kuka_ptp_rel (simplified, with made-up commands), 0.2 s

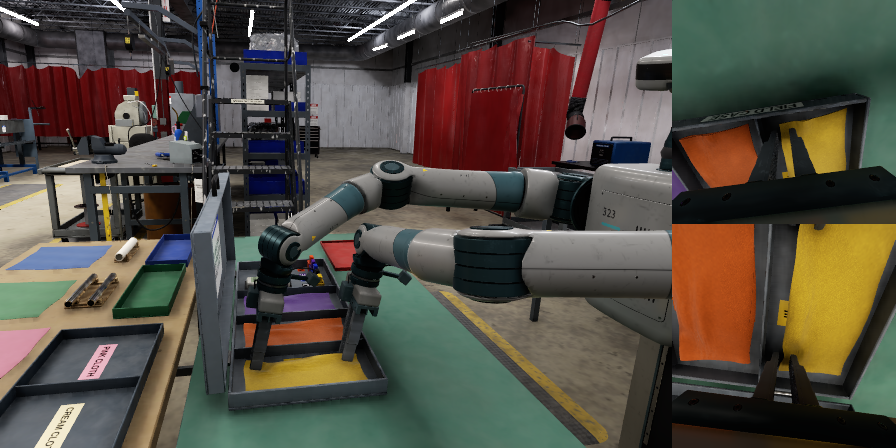R joints 95 19 -115 60 -82 63 -140, 821 -186 24, 21 0 -98, 0 100 0, 20. L joints 89 -10 -101 72 -100 78 -96, 623 -189 25, 20 0 -98, 0 100 0, 20. Torso joints 659. Base. Camera 819 675 537, -18 -95 -24, -98 18 2

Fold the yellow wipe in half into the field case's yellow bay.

R: PTP_REL {A1 1.19, A2 0.17, A3 0.48, A4 0.26, A5 0.50, A6 1.27, A7 -0.20}
R: GRIP(21.4)
L: PTP_REL {A1 1.41, A2 0.19, A3 0.93, A4 0.66, A5 1.06, A6 1.10, A7 0.06}
L: GRIP(22.3)
